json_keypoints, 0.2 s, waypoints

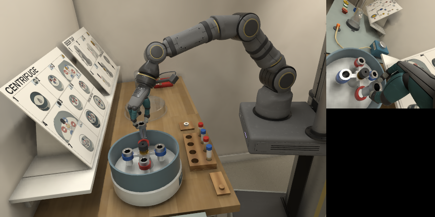R 530 311 189, 0 0 -100, 53 85 0, 14, tips 14 21 104, 13 57 105, 6 38 52. Base. Camera 339 905 563, 17 -87 -47, -99 -15 -9
{"arm": {"points": [530.7, 311.8, 309.4, 521.2, 296.7, 189.5, 539.6, 325.9, 189.4], "thumb": [13.6, 20.8, 104.2], "index": [13.1, 57.2, 105.1], "middle": [5.6, 38.4, 52.5]}, "base": [0.0, 0.0, 0.000]}

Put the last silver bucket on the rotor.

{"arm": {"points": [532.1, 313.4, 303.4, 526.7, 304.9, 183.4, 537.5, 322.2, 183.5], "thumb": [14.7, 31.8, 101.4], "index": [14.3, 47.2, 102.5], "middle": [5.6, 38.4, 52.4]}, "base": [0.0, 0.1, 0.000]}
